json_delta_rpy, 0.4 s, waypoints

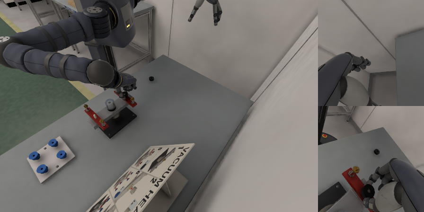R 254 -440 119, 1 0 -100, 11 99 0, 12, tips 10 28 125, 19 64 126, 6 45 69, -10 42 62, -21 41 56. L 523 -83 313, 0 0 -100, -100 0 0, 96, tips 15 12 123, 21 -106 124, 4 -106 125, -13 -107 122, -28 -104 102. Base. Camera 486 -830 587, -12 61 -78, 97 23 3

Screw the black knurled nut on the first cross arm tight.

{"right": {"position": {"x": -0.3, "y": -0.4, "z": 0.0}, "rotation": {"roll": 0.0, "pitch": 0.0, "yaw": -0.1}, "grip": 0.19, "thumb": {"thumb_x": 4.7, "thumb_y": -4.7, "thumb_z": -0.4}, "index": {"index_x": -3.4, "index_y": 5.4, "index_z": -0.5}, "middle": {"middle_x": 0.0, "middle_y": -0.7, "middle_z": -0.6}, "ring": {"ring_x": 0.0, "ring_y": 0.0, "ring_z": 0.2}, "little": {"little_x": 0.3, "little_y": 0.0, "little_z": 0.0}}, "left": {"position": {"x": 0.0, "y": -0.3, "z": 0.0}}}
